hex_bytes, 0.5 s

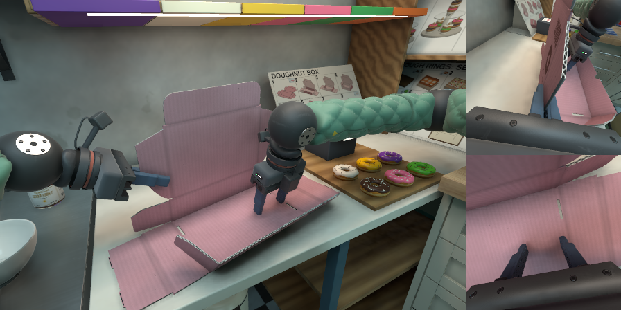R 72 338 477, -15 97 21, 82 0 57, 60. L -152 236 425, 72 47 52, 55 8 -83, 2. Base. Camera 354, -2 40 91, 100 4 0

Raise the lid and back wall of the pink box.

7FF7FE7F38008008007357E16D4814753806698FFF800800800
